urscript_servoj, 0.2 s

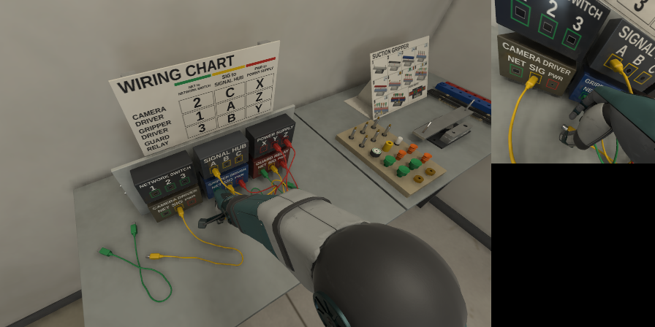R joints -80 32 111 -2 21, 138 576 39, -20 10 -97, 46 89 0, 15, tips 15 26 125, 15 69 125, 7 43 74. Torso joints 598. Base. Head 53 49. Camera -13 235 698, 40 52 -75, 79 -61 0
servoj([-1.3915, 0.5567, 1.9407, -0.0342, 0.3706])
rq_move(214)
set_thumb([0.015, 0.026, 0.125])
set_index([0.015, 0.069, 0.125])
set_middle([0.007, 0.043, 0.074])
set_torso([0.598])
set_base([0.000, 0.000, 0.0000])
set_head([0.9184, 0.8491])

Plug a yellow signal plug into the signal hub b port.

servoj([-1.3929, 0.5632, 1.9378, -0.0377, 0.3722])
rq_move(226)
set_thumb([0.015, 0.028, 0.125])
set_index([0.015, 0.068, 0.125])
set_middle([0.007, 0.044, 0.074])
set_base([0.000, 0.000, -0.0003])
